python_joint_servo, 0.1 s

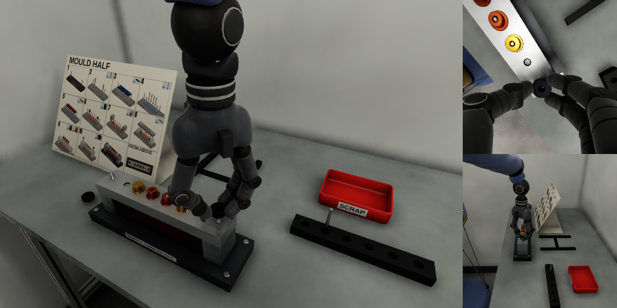R joints 134 45 -128 131 -67 19 -154, 579 -250 138, 0 0 -100, 81 -59 0, 16, tips 0 -20 176, 15 19 177, -15 18 177. Torso joints 605. Base. Camera 319 -420 435, 74 40 -54, 47 -88 -1
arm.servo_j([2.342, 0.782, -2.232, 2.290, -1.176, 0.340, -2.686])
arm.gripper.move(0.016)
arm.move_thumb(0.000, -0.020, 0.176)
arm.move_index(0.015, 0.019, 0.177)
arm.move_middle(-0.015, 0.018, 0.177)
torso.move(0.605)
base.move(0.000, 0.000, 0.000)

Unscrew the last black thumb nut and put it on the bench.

arm.servo_j([2.372, 0.794, -2.235, 2.286, -1.190, 0.367, -2.698])
arm.gripper.move(0.001)
arm.move_thumb(0.000, -0.008, 0.171)
arm.move_index(0.015, 0.010, 0.174)
arm.move_middle(-0.015, 0.010, 0.174)
